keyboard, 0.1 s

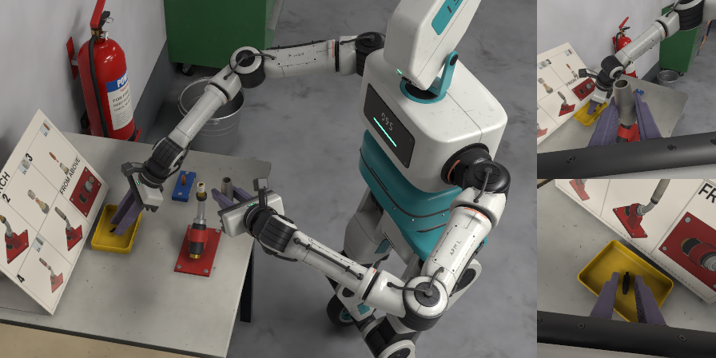R -341 1490 1212, -53 82 -22, -39 0 92, 28. L -61 1229 1101, -45 42 79, 87 0 50, 26. Base. Camera 1516, 2 73 68, 100 -3 0

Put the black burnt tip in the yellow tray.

R> r3 L> x26
